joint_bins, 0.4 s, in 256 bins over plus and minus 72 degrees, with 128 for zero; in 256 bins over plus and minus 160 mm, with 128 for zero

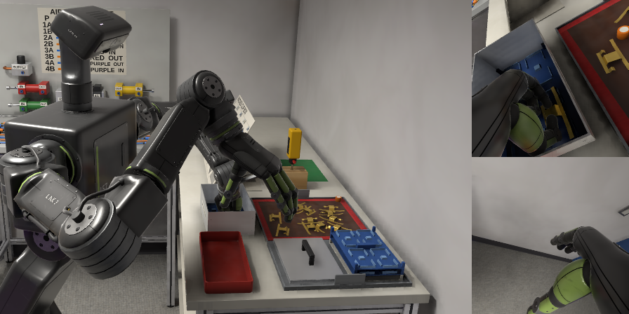R joints 91 42 -54 114 -110 109 -119, 461 -169 363, 0 0 -100, 100 0 0, 96, tips 15 -12 123, 21 106 124, 4 106 125, -13 107 122, -28 104 102. L joints 31 80 -63 126 44 -100 167, 296 446 21, 21 3 -98, 40 -92 6, 4, tips 17 -32 106, 18 -59 108, 6 -43 69, -10 -41 61, -21 -40 55. Torso joints 469. Base. Camera 612 -1026 754, -21 92 -33, 97 24 5

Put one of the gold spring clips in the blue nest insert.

128 128 128 128 128 128 128 255 128 128 128 128 128 128 128 128 128 128 128 128 128 128 128 138 127 120 124 136 128 122 5 128 128 128 128 128 128 128 128 128 128 128 128 128 128 128 128 128 128 128
